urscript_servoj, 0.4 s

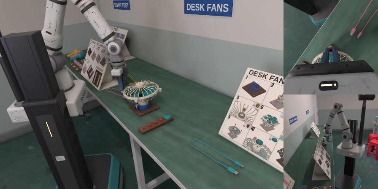R joints 103 19 133 0 29 3, -21 -360 127, 0 1 -100, 96 -27 0, 11. Torso joints 523. Base. Camera -1034 -479 603, 89 2 -46, -4 -99 -11
servoj([1.7910, 0.3262, 2.3279, 0.0001, 0.4975, 0.0487])
rq_move(229)
set_torso([0.523])
set_base([0.000, 0.000, 0.0000])

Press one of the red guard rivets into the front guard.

servoj([1.7891, 0.3277, 2.3197, -0.0020, 0.5030, 0.0519])
rq_move(255)
set_base([0.000, 0.000, 0.0001])
